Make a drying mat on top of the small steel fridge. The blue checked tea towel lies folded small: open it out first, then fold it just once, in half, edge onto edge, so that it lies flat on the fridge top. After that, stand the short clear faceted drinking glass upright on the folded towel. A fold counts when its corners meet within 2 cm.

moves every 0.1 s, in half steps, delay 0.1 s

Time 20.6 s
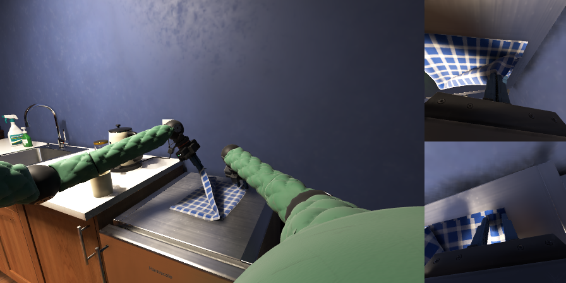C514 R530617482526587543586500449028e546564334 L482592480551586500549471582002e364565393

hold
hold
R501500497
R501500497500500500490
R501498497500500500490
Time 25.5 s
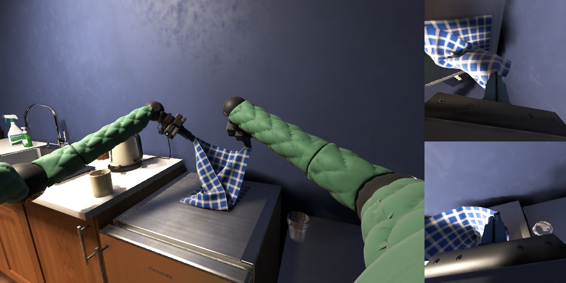C514 R534559467530573562590500456002e573552323 L475557489578562509541440569002e355563392

R524388513522498490500e505458511 L479406550519510471500
R526392518523500489500e501464511 L479406554519510471500
R527394520523500489500e498462514 L479406554520512473500
R526390521523500489500e496460515 L477404553520512473500
R525394524524500491500e493460517 L481406553520512473500
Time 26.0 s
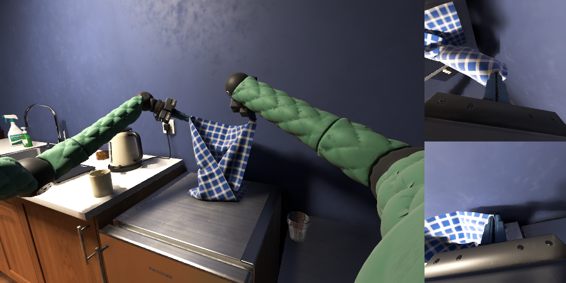C514 R540531471535557574590499457002e578540324 L469534502591540508530421554002e360559395

R523402525523500492500 L486416551522512476500
R521410525520500491500 L493420550521512479500
R519420526518500491500 L495430546518510482500
R514442520514500493500 L500448533515508489500
R510460511511498495500 L501464520510506493500
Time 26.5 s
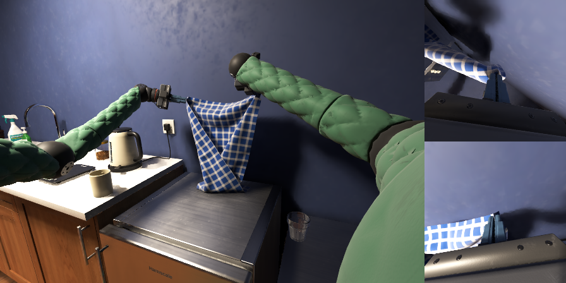C514 R546508479539539583590500457002e577531327 L465514516598519503517408536002e374547401

R505478502 L501480506
R504490498502500499500 L499490498502500499500
hold
R498498496
L500496496
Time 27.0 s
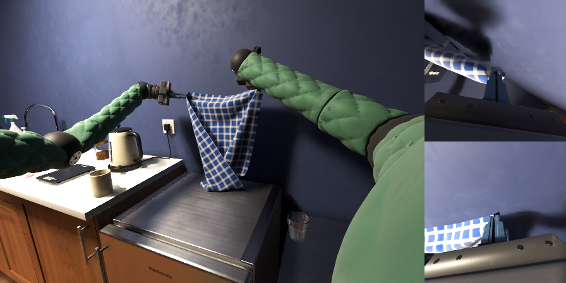C514 R547502481540534585591500458002e577529327 L465510519599516501515406531002e378542403

L500496496
R503498496
R502498495
hold
hold
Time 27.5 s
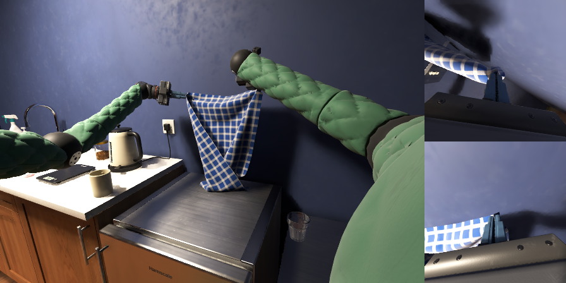C514 R547503481540534585591500458002e577529327 L465510519599516501515406531002e378542403

hold
hold
hold
hold
hold
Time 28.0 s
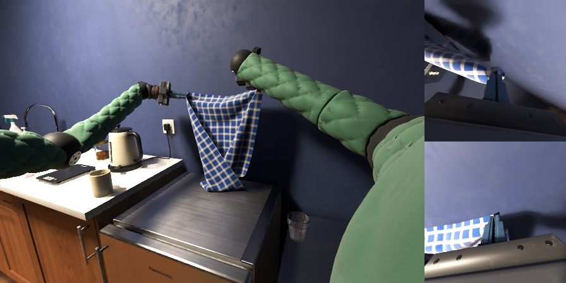C514 R547503481540534585591500458002e577529327 L465510519599516501515406531002e378542403

hold
L500494496
R501490497e489490510 L500488496
R501478497e489480510 L500478496e521460508
R502466495e486472509 L500466496e520448506
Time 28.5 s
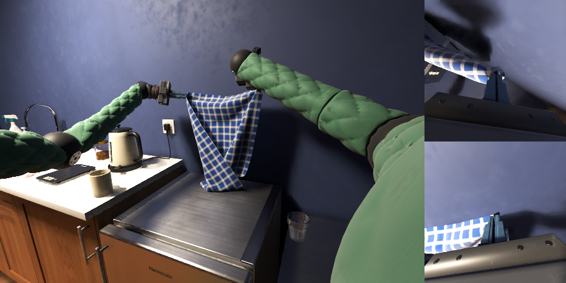C514 R547503481540534585591500458002e577529327 L465509519599516501515406531002e378542403

R501454493e485464510 L500454496e525438506
R501446493e484458512 L499446494e528434507
R500446496e484458512 L500444496e528432507
R501456497e484462512 L500454496e528438507
R502460499e484464512 L501460497e529442506
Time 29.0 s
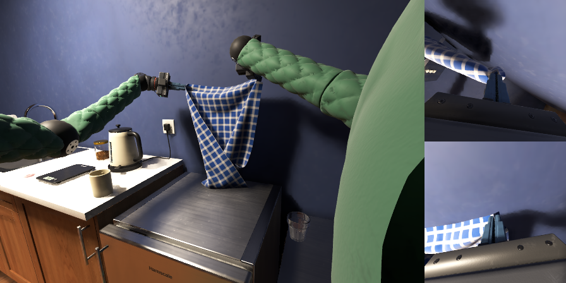C514 R547492481540534585591500458002e577518327 L465498519599516501515406531002e377532403

R501460497e484466512 L501462497e528442507
R500458496e485466510 L500458496e527442505
R502454495e485462510 L499454494e527438505
R502452495e485458510 L499452494e528434507
R500452496e485458511 L500450496e528432507
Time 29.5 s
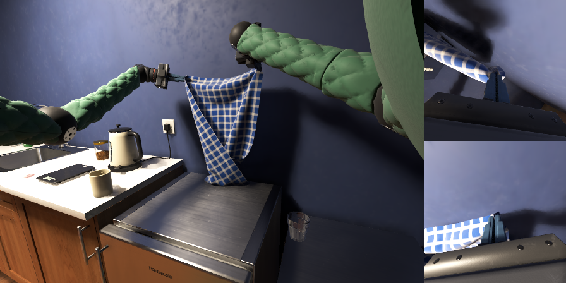C514 R547482481540534585591500458002e577508327 L465488520599516501515406531002e377522403

R500456496e484462512 L500454496e528436507
R503458496e484464512 L500458496e528438507
R503458496e484462512 L501458497e529438506
R500460496e484464512 L500458496e529440506
R500456496e484462512 L502454495e529436506
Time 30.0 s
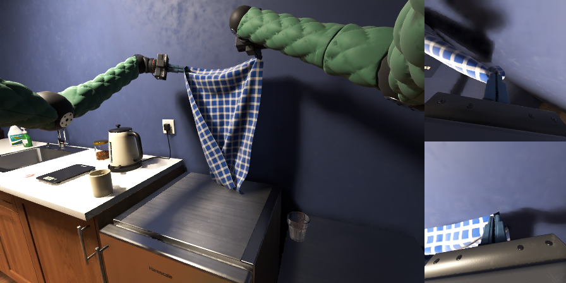C514 R547471481540534585591500457002e577497327 L465478520599516501515406531002e377511403

R500454496e484460512 L502454495e528434507
R502454495e484462512 L500452496e528434507
R502458495e484466512 L497458495e529438506
R502460495e483464510 L500460496e529438506
R501464497e485464510 L502464495e529438506
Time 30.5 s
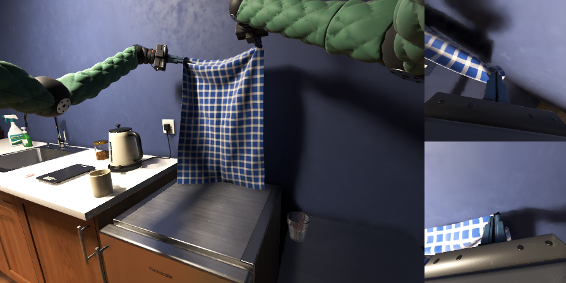C514 R547460481540534585591500458002e578487327 L465467519599516501515406531002e377501403

R501474497e485474510 L500472496e529448506
Re484488512 L500484496e530460508
hold
hold
hold
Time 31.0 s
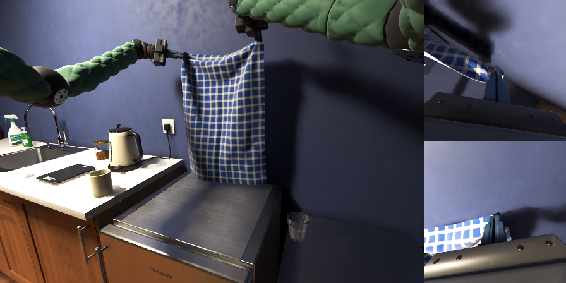C514 R547456481540534585591500458002e578481327 L465462519599516501515406531002e377495403

hold
R501492493
L499494494
hold
hold
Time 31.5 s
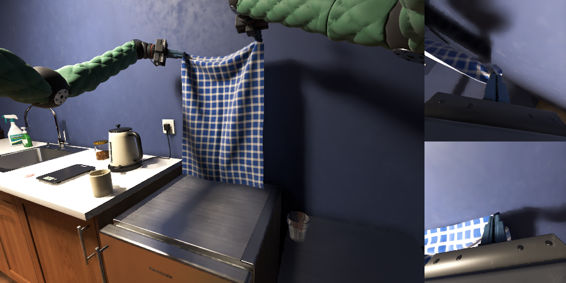C514 R547455481540534585591500458002e578481327 L465462519599516501515406531002e376495402

hold
hold
hold
hold
hold
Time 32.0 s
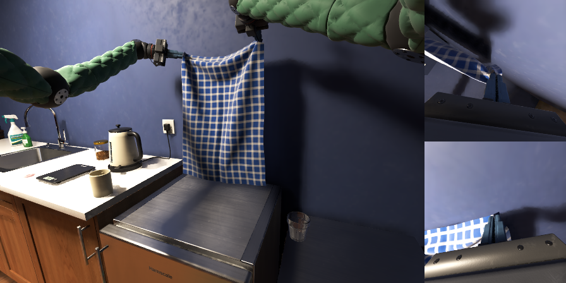C514 R547456481540534585591500458002e578481327 L465462520599516501515406531002e377495402

hold
hold
hold
hold
hold
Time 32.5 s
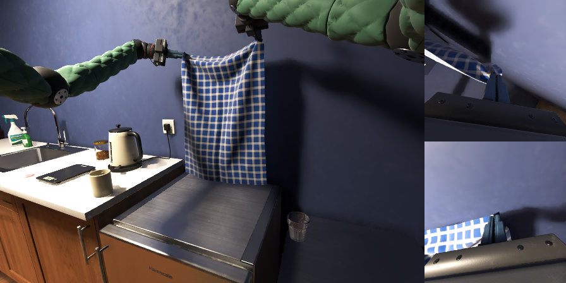C514 R547455481540534585591500458002e578481327 L465462519599516501515406531002e377495402

hold
hold
hold
hold
hold
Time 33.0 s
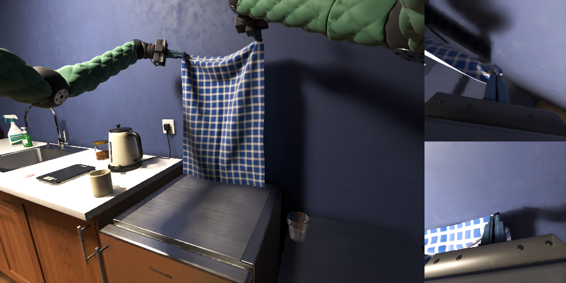C514 R547455481540534585591500458002e578481327 L465462519599516501515406531002e377495402

hold
hold
hold
hold
hold
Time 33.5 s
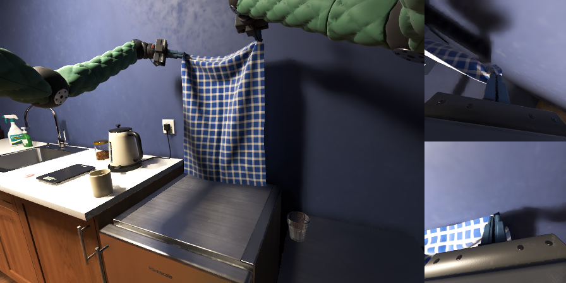C514 R547455481540534585591500458002e578481327 L465462519599516501515406531002e377495402

hold
hold
hold
R502498490 L501498488
R502500481 L500502482501500497500
R503504470 L500508471
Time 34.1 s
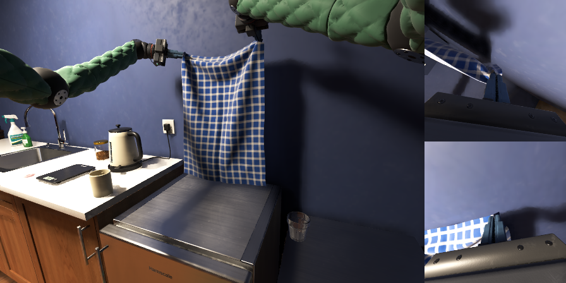C514 R547456480540534585591500457002e578481327 L465463519599516501515406531002e376496402

R502506462 L500514462
R498514454501500502500 L496518455502502499500
R493518452 L493522452
R488526451498500501500 L486526451501504497500
R484526452e506524488 L483528450503506496500
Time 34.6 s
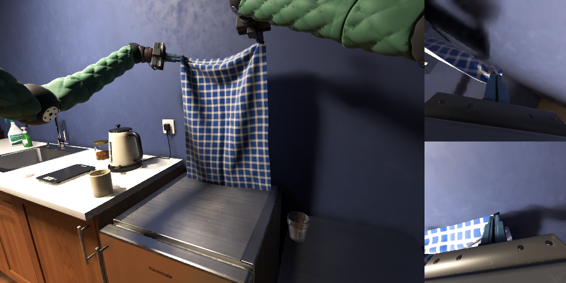C514 R546460470540534585591500458002e583487321 L464468509599515500515406530002e370507398

R481528451496500502500e507520488 L481530451503506496500
R480532450 L480532450504506498500
R481536445496500502500 L479534446502506499500
R479544441495500503500 L478544440502506499500
R474556435495500503500e506540480 L475554434
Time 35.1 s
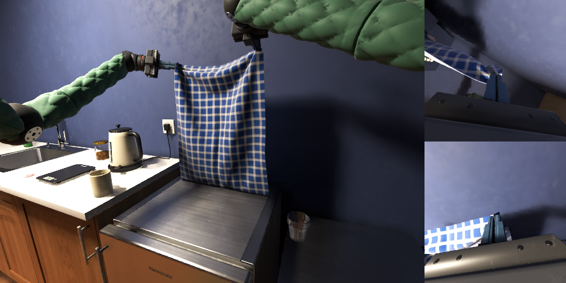C514 R541469457539537584591500458002e588493315 L459478496599514496514405527002e361520391

R470564432495500503500e507542477 L472564431501504497500
R469570431493500503500e504546476 L469568431e462554456
R468574429493500503500e501550475 L468574429502502499500
R469572431493500503500e501548475 L467570430502502499500
R470576428493500503500e501550473 L469576426502504499500
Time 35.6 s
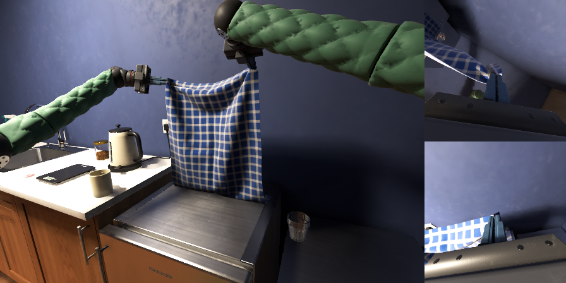C514 R533487440538543582591500458002e592504307 L451496479599513494514404526002e346535378

R469570431493500503500e499546474 L469572431
R468574429493500503500e498546472 L468574429502502499500
R467576427493500503500e498546472 L467574427502502499500
R467574427493500503500e497548470 L469574426502504499500
R469570431493500503500e496542473 L471570430
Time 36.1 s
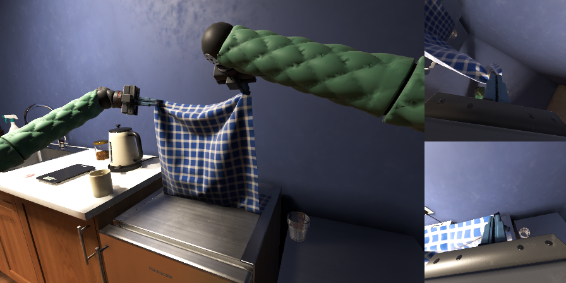C514 R525507422537549579591500458002e593516298 L443516461599512493513404524002e333549360

R469574431493500503500 L468574429501502497500
R469574431493500503500 L468574429501502497500
R468572429493500503500 L468572429
R467576427493500503500e492544469 L470574428502502499500
R468572429493500503500e493538470 L471570430
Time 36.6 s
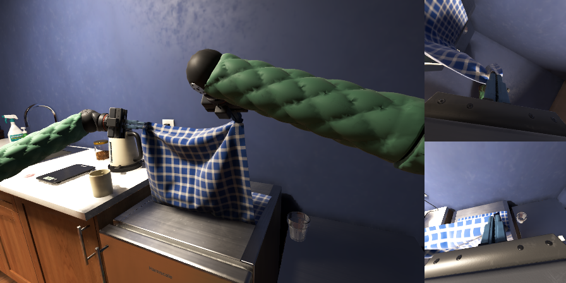C514 R516527404535555576591500458002e593528288 L434535443599511491512404523002e322559340

R470574428491500504500e492540469 L471568430500500500500
R468572429491500504500e489540468 L470566432501498502500
R467574427489500505500e487540468 L470566432499496503500
R467574427489500505500e486540467 L472566431498496501500
R467572427489500505500e486540467 L470566432498496501500
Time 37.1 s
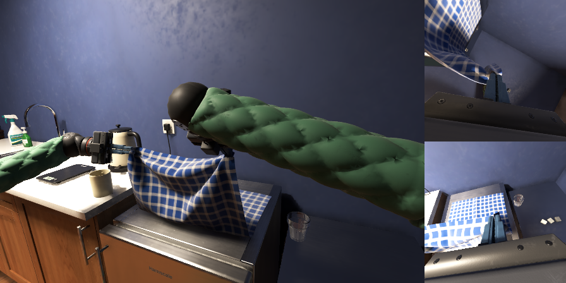C514 R508547386533562571591500458002e592539279 L426554425599512493513404523002e314565320

R467576425489500505500e485540465 L471566430498494501500
R467574427489500505500e485540463 L470564432499494503500
R467574425489500505500e484540461 L471566430499494503500
R467574425489500505500e484536461 L470566432498494501500
R467574425489500505500e484534461 L470566432498494501500
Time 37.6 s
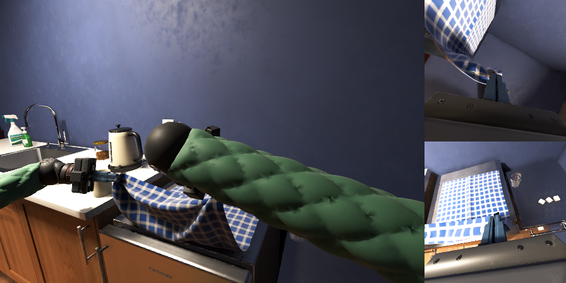C514 R498567367530570565591500458002e588549268 L418572408599513499513404525002e307568297

R467574427489500505500e484534461 L470566432499496503500
R467574427489500505500e483534459 L473564433499496503500
R467574427489500505500e483534459 L472566431498494501500
R467568427492500506500e483530459 L471562434498494501500
R468562429494500505500e484528461 L472556436499496503500
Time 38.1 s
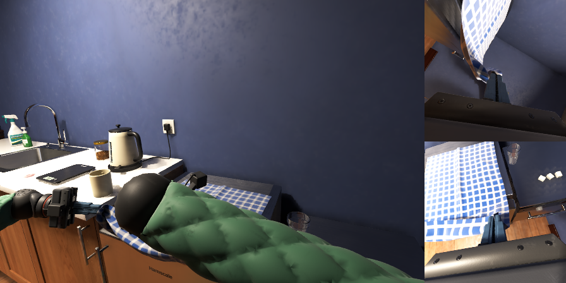C514 R490586348527577558591500458002e584558257 L410590390599514504512405527002e305570275

R468556433493500503500e484524466 L474548441499498503500
R470552437493500503500e483522468 L475544443496498502500
R473544440e485520467 L477538447
R473544440496500502500e486520467 L477538447497500504500
R477538447496500502500e487518473 L479532452499500503500
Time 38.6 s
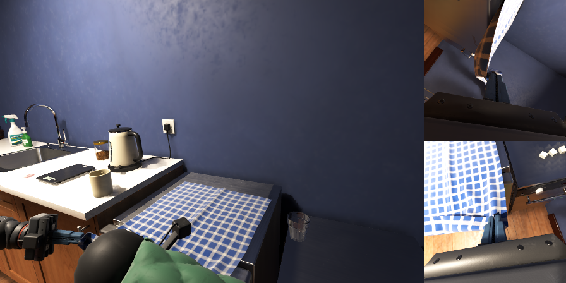C514 R482601331525580554591500458002e581565246 L403602376599515506513405530002e304568259

R482528458e491514480 L485524463
R489518472498500501500 L491514476498500501500
R495508485 L496506486
hold
hold
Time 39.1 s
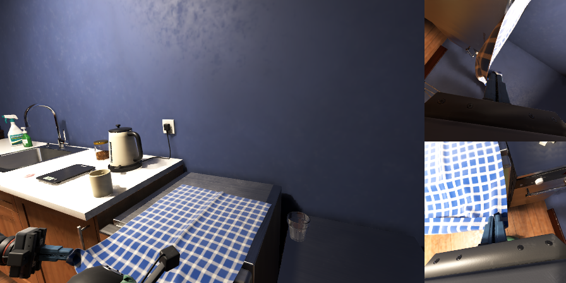C514 R478606324524582552591500457002e578568241 L400607369598517506514406531002e303567252

hold
R501498497
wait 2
R505484506 L505486506
R510468515502500499500 L510474515498498501500
R515446531505500497500e509484529 L516456530496500502500
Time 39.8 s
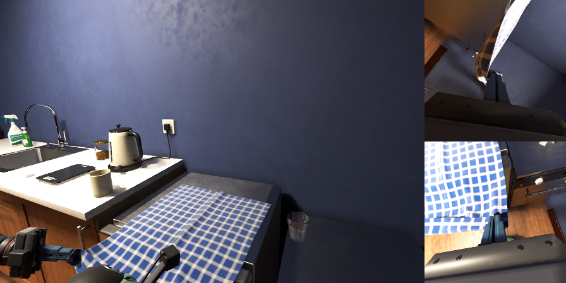C514 R479606324524582552591500457002e578568241 L400607370598517506514406531002e303567252

R521426543507500497500e514478540 L522440542496500502500
R527414552507500497500e516474548 L525430552495500503500
R528410553507500497500e517476550 L527426552495500503500
R529410557507500497500e515474550 L528424553494498505500
R532408558507500497500e514470553 L529420557492498506500
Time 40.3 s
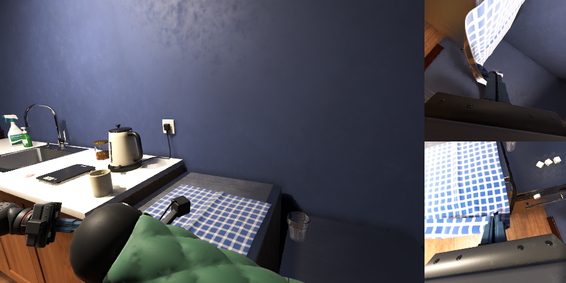C514 R484587336526578556591500458002e582563251 L406592381598519505516408535002e299565265

R534412562505502497500e512468554 L531420561490496507500
R535416565505504497500e511468555 L532420562488496508500
R534420566505504497500e511466555 L533424564486496509500
R536418567505502497500e511464555 L534420566486496509500
R535418565505502497500e510464553 L533422564487494510500
